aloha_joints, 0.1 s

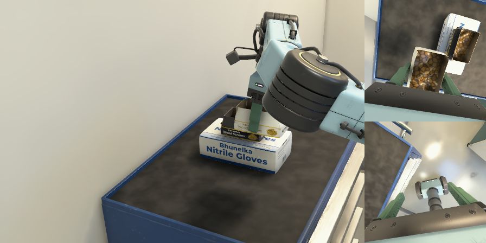R joints 101 7 -81 78 -81 103 -108, 455 15 155, 0 0 -100, 0 -100 0, 110. L joints -8 115 17 108 106 -86 69, 376 460 169, 12 12 -99, 71 -71 0, 72. Torso joints 290. Camera -482 836 622, 88 -20 -43, -25 -97 -6
[-0.137, 2.001, 0.288, 1.889, 1.858, -1.503, 1.200, 0.65, 1.763, 0.129, -1.410, 1.353, -1.422, 1.790, -1.885, 1.00, 0.290]

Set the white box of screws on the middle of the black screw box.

[-0.290, 2.109, 0.374, 1.767, 1.921, -1.436, 1.161, 0.60, 1.762, 0.130, -1.410, 1.355, -1.422, 1.789, -1.885, 1.00, 0.290]
